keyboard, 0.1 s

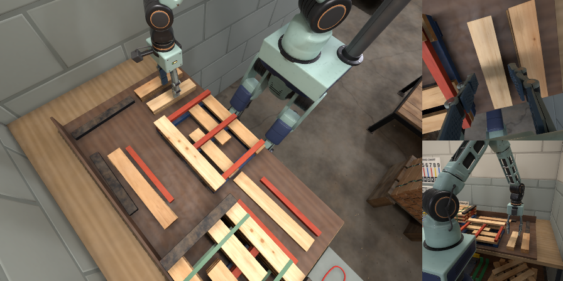R -95 624 497, 1 100 0, -65 1 76, 59. Base. Camera 1535, 8 91 42, 100 -8 0

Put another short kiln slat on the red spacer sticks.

> f2
